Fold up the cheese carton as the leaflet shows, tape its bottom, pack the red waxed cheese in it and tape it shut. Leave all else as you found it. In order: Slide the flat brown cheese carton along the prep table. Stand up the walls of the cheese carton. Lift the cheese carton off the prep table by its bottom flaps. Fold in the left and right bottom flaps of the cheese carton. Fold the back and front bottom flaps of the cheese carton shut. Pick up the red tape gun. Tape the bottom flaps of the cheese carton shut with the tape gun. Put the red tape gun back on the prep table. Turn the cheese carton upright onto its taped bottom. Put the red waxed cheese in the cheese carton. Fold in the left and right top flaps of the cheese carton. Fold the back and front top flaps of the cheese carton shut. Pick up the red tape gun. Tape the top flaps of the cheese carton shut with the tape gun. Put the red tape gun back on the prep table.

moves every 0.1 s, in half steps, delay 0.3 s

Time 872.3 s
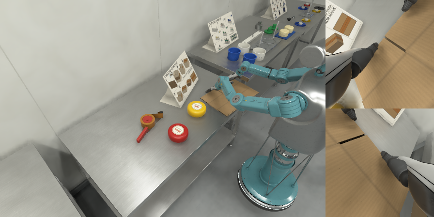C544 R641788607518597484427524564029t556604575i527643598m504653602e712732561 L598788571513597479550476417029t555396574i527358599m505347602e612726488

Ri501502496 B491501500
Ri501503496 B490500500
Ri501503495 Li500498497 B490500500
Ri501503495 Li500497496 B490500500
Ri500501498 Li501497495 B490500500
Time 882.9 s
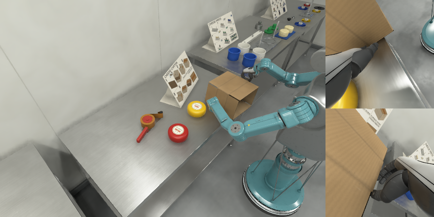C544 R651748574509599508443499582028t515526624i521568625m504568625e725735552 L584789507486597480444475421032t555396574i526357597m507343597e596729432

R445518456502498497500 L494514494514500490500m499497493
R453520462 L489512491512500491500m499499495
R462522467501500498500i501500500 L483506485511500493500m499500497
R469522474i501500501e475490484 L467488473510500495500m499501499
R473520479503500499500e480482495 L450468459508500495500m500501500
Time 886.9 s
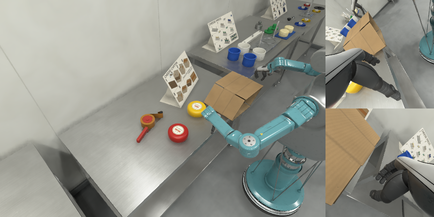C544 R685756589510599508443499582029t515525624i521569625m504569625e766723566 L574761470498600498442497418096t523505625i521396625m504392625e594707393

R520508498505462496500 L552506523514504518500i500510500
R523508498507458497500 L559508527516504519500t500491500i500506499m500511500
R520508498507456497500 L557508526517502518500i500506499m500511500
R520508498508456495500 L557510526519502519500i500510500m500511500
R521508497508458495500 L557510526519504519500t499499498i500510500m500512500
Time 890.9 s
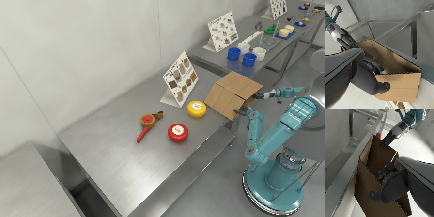C544 R671774560432535564427476436034t515522624i521571625m504571625e790744534 L625774520432535564427475436034t515478624i521429625m504428625e619749407

L500500500
Rt500504500i500496500m500495500 Lt500495500i500505500m500505500
hold
Rt500504500i500496500 Li500505500m500505500
Rt500504500i500496500m500495500 Lt500496500i500505500m500505500
Ri500496500m500495500 Lt500496500i500505500m500505500
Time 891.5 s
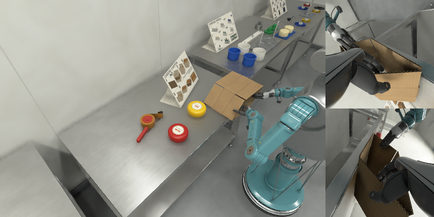C544 R671774561432535564427476436031t515524624i521570625m504569625e790744534 L625774521432535564427476436030t515476624i521431626m504431625e618749407

Rt500503500i500496500 Lt500496500i500506500m500505500
Rt500503500i500496500m500495500 Lt499496500i500506500m500505500
Rt500503500i500496500m500495500 Lt499496500i500506500m500505500
Rt500503500i500496500m500495500 Lt500496500i500506500m500505500
Rt500503500i500496500m500495500 Lt500496500i500506500m500506500
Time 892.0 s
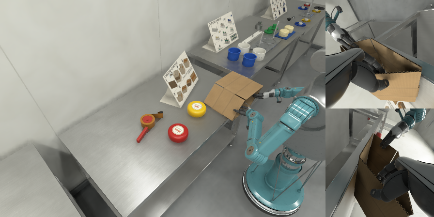C544 R671774561432535564427476436019t515528624i521564625m504562625e790744534 L625774521432535564427476436016t516470624i521439626m505438626e618748407

Rt500504500i500495500m500495500 Lt500495500i500506500m500501500
Ri501500500m500495500 Lt500499500i500503499m500502499
Rt500504500i500501500m500495500 Lt501493498i500505498m500504498
Rt500504500 Lt502487495i499508495m500507496
Rt500504500i500501500 Lt502482493i499508495m500508496
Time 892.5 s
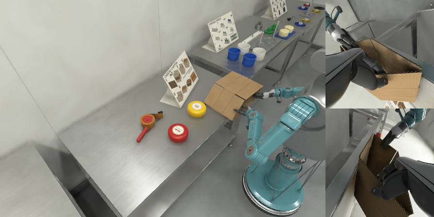C544 R671774561432535564427476436008t515533624i521558626m504555625e790744534 L625774521432535564427476436005t515465625i521447626m504442626e618749407

Rt500504500
Rt500502500 Lt503483494i499509496m500509497
Rt500505498i500495498m500497498
Rt501511496i499491497m500495497
Rt502517493i499488496m500493496
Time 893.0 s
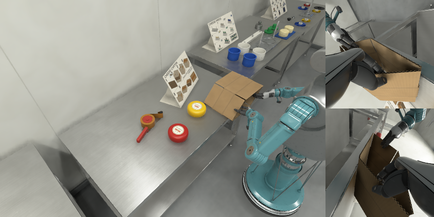C544 R671774561432535564427476436003t515538624i521560626m504551626e790744534 L625774521432535564427475436001t514462624i520450624m504443625e618748407

hold
hold
Rt501515494
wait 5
R497482498498500496500 L500482500497500493500
R496450495493500489500e502424600 L498452499492500486500
R499426497489500479500e495388626 L497428498489500479500
R504422498486500473500e486384609 L498420496488500474500
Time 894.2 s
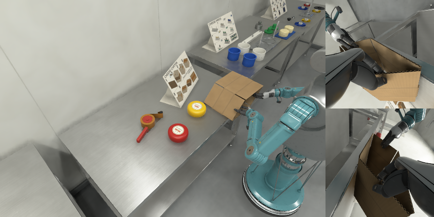C544 R671774561432535564427475436000t516540623i521557625m503550625e790744534 L625774521432535564427475436001t514463624i520451624m504444626e618748408

R502422497485500472500e480398582 L498420496486500473500
R500424496485500472500 L497422498485498472500
R497428498484498473500 L493426500484498473500
R496432500484496473500 L493432500485498474500
R494436499485496474500 L492436502485496474500
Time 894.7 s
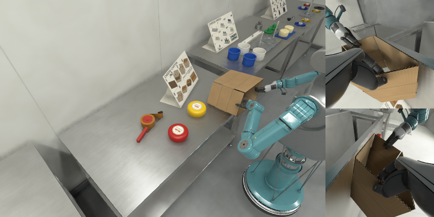C544 R671758559440552560423483438000t515540623i521556624m503551625e787721559 L625758520440552560423483438000t515462624i520450625m504445626e607741413

R493440500485498474500 L491442504485496474500
R492446502484496473500t501514494i500492497m501492496 L490446505485496474500
R491450504483496475500 L490450505485496474500
R491452504483496475500 L490452505485496474500
R491454504480498478500 L489456507483496478500
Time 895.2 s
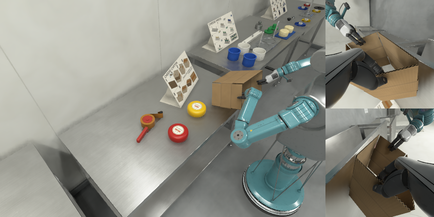C544 R670741559454572551422494438000t515540623i521556624m503551625e780702570 L624741519453573550422493438000t515462624i520450625m504445626e598732424

R490456505479500480500 L488456509481498481500t501483494m501508496
R489454507478500482500 L488454511478500482500
R488448509480500483500 L488448511478500482500
R486444510480502483500 L485444512480500483500
R486444510478502482500 L485444512480500483500
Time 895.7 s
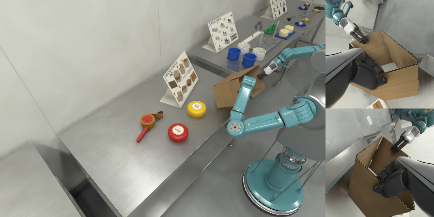C544 R669730560470588537423500436000t515540623i521556624m503551625e770691574 L622730521469588537423500436000t515462624i520450625m504445626e593724434

R486446510478502482500e457468504 L484446514480500483500
R485446512480502483500 L484446514480500483500
R487448513480502483500 L484448514479500485500
R487452513479502485500 L485452517479502485500
R486458515479502485500 L485458517477502484500e505448541
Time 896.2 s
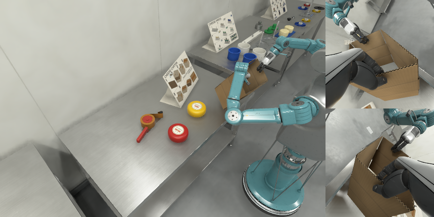C544 R666716561485597519422500437000t515540623i521556624m503550625e759684576 L619716523485597519423500437000t514462624i520450625m504445626e591713448

R483464516480502483500 L485464517478500482500e501442529
R483470516478502482500 L482470517480500483500e502446523
R484480514478500482500 L482480517479500485500e506450525
R486492515480500483500 L482490517479500485500e509454527
R487498513483502485500 L486498515482500487500e510464522
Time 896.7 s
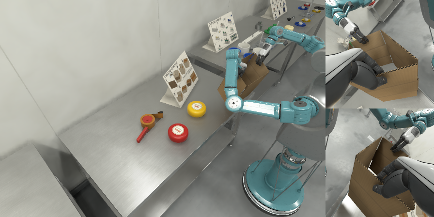C544 R663704564500600500422500438000t515540623i521555624m503550625e747678575 L615704526500600499422500438000t514462624i520450625m504445625e592700459

R493500507491502492500 L490500508
Li500509497
R500500500 L500498500500500500500
hold
hold
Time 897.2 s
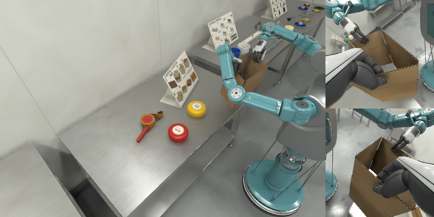C544 R660701567513598483421500438000t515540623i521555624m503550625e735676573 L612702530513598484421500438000t514462624i520450625m504445625e594690465

Rt500514495m502491496 Lt502485494i500507496
Lt501489496i501505497m500506497 B501502500
B502507501
Lt501487496i500506498m500507497 B503513503
Lt501485495i499507498m500508496 B504519504
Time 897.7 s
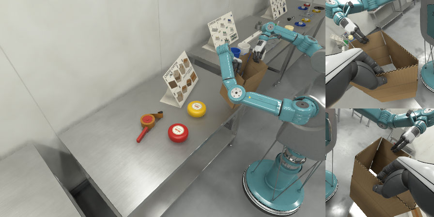C544 R660702567513598484421500439000t515539623i521555624m504550625e735676573 L612701530513598483421500438000t514462624i520450625m504445625e594690465

Lt502483494i499508497 B506525504
Rt500515494i499494498m499492495 Li499509496 B507531505
B508536507
B509541508
B511545508
